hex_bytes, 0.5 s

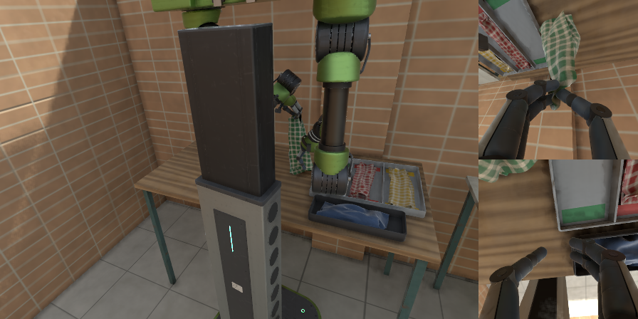R 266 620 1042, 0 100 0, 88 0 -48, 34, tips 0 -26 145, 12 25 146, -12 25 146. L 229 433 1223, 43 83 36, -64 1 77, 0, tips 0 5 142, 12 -7 145, -12 -6 145. Base. Camera 771, -4 47 88, 100 8 0

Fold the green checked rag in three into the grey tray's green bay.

82B73083C7FE7FF637BB08008008008008008008008008009B89C79047A88C0793FFF800800800800800800800800800800800800
